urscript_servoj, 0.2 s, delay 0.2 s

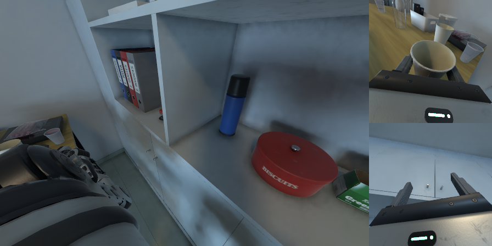R joints 80 114 -4 112 -3 -22 -94, 83 -425 902, 23 -2 97, -50 -86 10, 97. L joints 11 16 90 78 -74 -36 -115, -8 783 82, -54 82 -21, 83 55 0, 73. Torso joints 396. Base. Head 38 35. Camera 109 54 536, 65 50 -57, 62 -79 0
servoj([1.3950, 1.9949, -0.0723, 1.9539, -0.0437, -0.3781, -1.6380]) # right
rq_move(30) # right
servoj([0.1972, 0.2824, 1.5733, 1.3647, -1.2900, -0.6310, -2.0078]) # left
rq_move(86) # left
set_torso([0.396])
set_base([0.000, 0.000, 0.0000])
set_head([0.6632, 0.6106])

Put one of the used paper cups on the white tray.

servoj([0.2261, 0.2983, 1.5599, 1.5324, -1.1036, -0.7067, -2.2791]) # left
rq_move(92) # left
set_head([0.6610, 0.6106])
